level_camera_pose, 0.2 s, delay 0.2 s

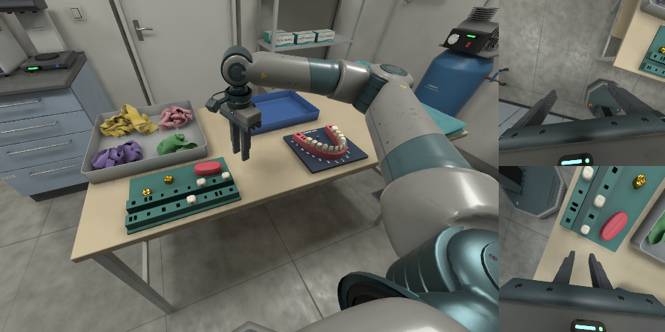R -26 411 488, 0 100 0, -64 0 77, 35. L -552 254 65, 0 100 0, 68 0 73, 128. Base. Head -28 44. Camera 518, 0 69 72, 100 0 0
R493603372500600500436500577035 L362563266500600500568500573128 B500500500 E500500

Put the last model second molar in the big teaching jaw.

R468603358500600500458500591035 L362564266500600500568500573128
